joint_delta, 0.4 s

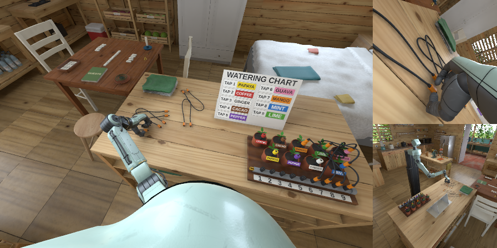R joints -53 27 81 -43 -94 34, 549 381 832, 5 -37 -93, 100 5 4, 11, tips 22 35 128, 24 78 130, 8 52 90, -13 48 80. Torso joints 602. Base. Camera 103 19 1575, 59 15 -79, 25 -97 0

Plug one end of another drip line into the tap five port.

R493487511499498506501t500501499i500500500m500500500r500499500 B500500500
